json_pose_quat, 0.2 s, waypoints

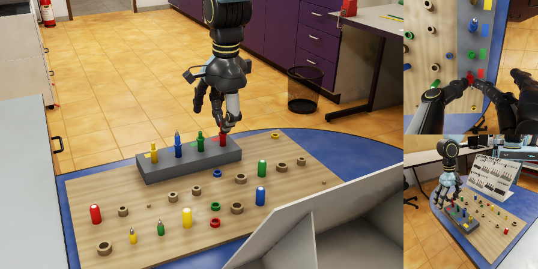R 647 -394 113, 6 -4 -100, 79 -61 7, 7, tips 0 -16 175, 30 94 176, 0 15 178, -30 95 176. Camera 254 378 566, 44 -75 -49, -87 -49 -3
{"arm": {"position": [0.647, -0.394, 0.113], "rotation": [0.030, 0.898, 0.438, 0.020], "gripper": 0.007, "thumb": [0.000, -0.016, 0.175], "index": [0.030, 0.094, 0.176], "middle": [0.000, 0.015, 0.178], "ring": [-0.030, 0.095, 0.176]}}

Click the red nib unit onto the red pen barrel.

{"arm": {"position": [0.647, -0.393, 0.109], "gripper": 0.000, "thumb": [0.000, -0.002, 0.169], "middle": [0.000, -0.009, 0.167]}}
